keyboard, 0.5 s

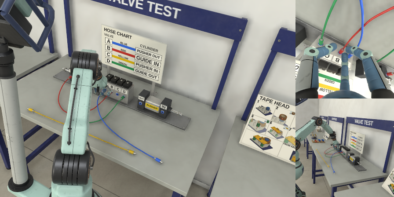R -167 910 1231, 20 92 32, -88 3 47, 19, tips 0 -30 147, 9 6 147, -10 6 147. Base. Camera 1032, 6 60 80, 99 -11 0

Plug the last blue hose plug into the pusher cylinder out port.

> d49 f1 s72 k1 e14 j1
